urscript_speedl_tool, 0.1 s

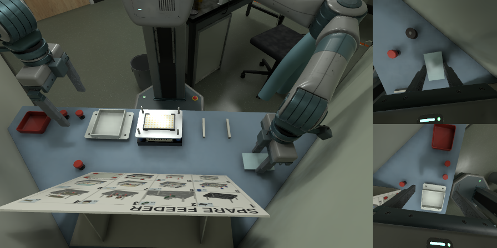R -340 450 372, 1 100 0, 2 0 100, 128. L 243 554 238, 0 100 0, -2 0 -100, 55. Base. Camera 578, 2 83 56, 100 -2 0

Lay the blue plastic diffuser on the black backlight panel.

speedl(in_tool([0.000, 0.000, 0.000, 0.00, 0.00, 0.00]), a=5) # right
rq_move(0) # right
speedl(in_tool([-0.013, -0.003, -0.070, 0.00, 0.00, 0.00]), a=5) # left
rq_move(165) # left
set_base([0.000, 0.000, 0.00])
